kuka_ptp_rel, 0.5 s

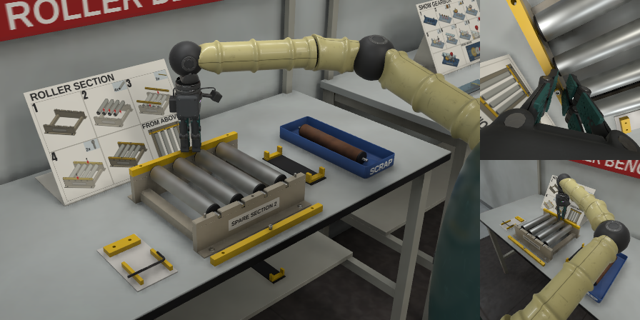R joints 105 20 82 72 -76 -92 -167, 884 -11 117, 0 0 -100, -62 79 0, 18. Torso joints 506. Camera -59 959 783, 55 -69 -47, -78 -62 -1

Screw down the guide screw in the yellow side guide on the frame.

PTP_REL {A1 0.02, A2 -0.02, A3 -0.03, A4 0.06, A5 0.02, A6 0.08, A7 -0.14}
GRIP(0.5)
